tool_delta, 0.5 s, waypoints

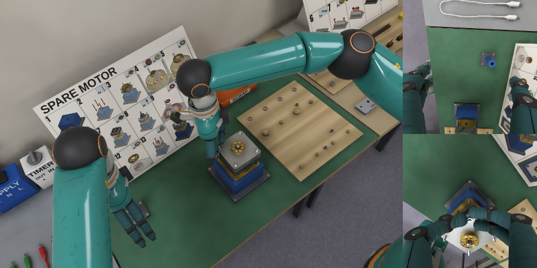R -34 652 404, 10 99 -2, 12 0 99, 4, tips 0 -12 129, 12 7 128, -12 12 131. L -217 607 237, 0 100 0, -57 0 82, 126, tips 0 76 146, 12 -74 147, -12 -74 147. Base. Camera 778, -9 82 56, 99 11 0

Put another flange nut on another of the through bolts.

R497494500500500370503t500499500i500505502m500501500 L500500500500500500499t500500500i500500500m500500500
